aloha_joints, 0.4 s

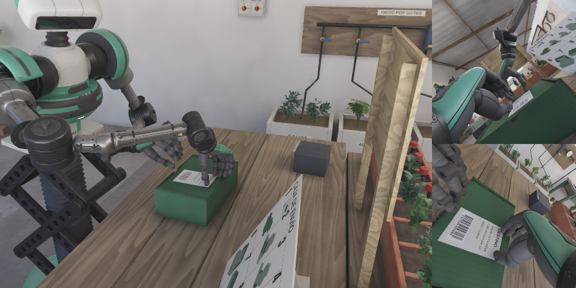R joints 80 30 -76 76 99 -62 -44, 564 -26 880, 0 1 -100, 14 99 1, 42, tips 15 18 124, 21 75 125, 4 75 125, -13 76 121, -28 78 109. L joints 19 29 -67 124 -70 -63 75, 435 -17 904, 86 -6 -51, -50 17 -85, 20, tips 15 -28 124, 21 -65 126, 3 -61 125, -12 -61 121, -28 -63 110. Torso joints 232. Base. Camera 916 -908 1406, -33 85 -41, 93 36 0
[0.330, 0.507, -1.177, 2.163, -1.224, -1.103, 1.307, 0.21, 0.015, -0.028, 0.124, 0.021, -0.065, 0.126, 0.003, -0.061, 0.125, -0.012, -0.061, 0.121, -0.028, -0.063, 0.110, 1.402, 0.517, -1.320, 1.321, 1.727, -1.090, -0.770, 0.44, 0.015, 0.018, 0.124, 0.021, 0.075, 0.125, 0.004, 0.075, 0.125, -0.013, 0.076, 0.121, -0.028, 0.078, 0.109, 0.232, 0.000, 0.000, 0.000]

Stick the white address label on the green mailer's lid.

[0.311, 0.580, -1.162, 2.277, -1.151, -1.129, 1.252, 0.15, 0.015, -0.032, 0.124, 0.021, -0.062, 0.125, 0.004, -0.061, 0.125, -0.012, -0.061, 0.121, -0.028, -0.065, 0.110, 1.391, 0.515, -1.320, 1.311, 1.729, -1.084, -0.782, 0.44, 0.016, 0.018, 0.124, 0.021, 0.075, 0.126, 0.004, 0.075, 0.126, -0.013, 0.075, 0.121, -0.028, 0.078, 0.109, 0.232, 0.000, 0.000, 0.000]
